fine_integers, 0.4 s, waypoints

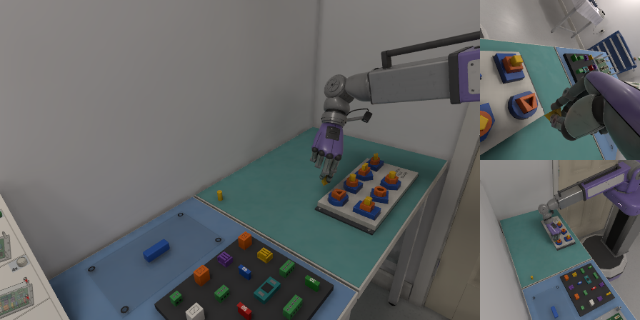R 617 52 833, 17 8 -98, -49 87 -2, 0, tips 16 42 121, 24 60 122, 6 53 122, -8 29 64, -17 31 56. Base. Camera 280 704 1272, 63 -62 -47, -72 -69 -6
61738,5236,83316,-7584,28543,480,0,1563,4165,12127,2397,5990,12235,609,5279,12232,-812,2874,6415,-1706,3123,5632,0,0,0

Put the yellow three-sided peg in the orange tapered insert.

57801,3973,82517,-8525,28261,538,0,1466,5328,11601,2251,5194,12027,576,4792,12008,-856,2905,6310,-1643,3127,5688,1,-51,0
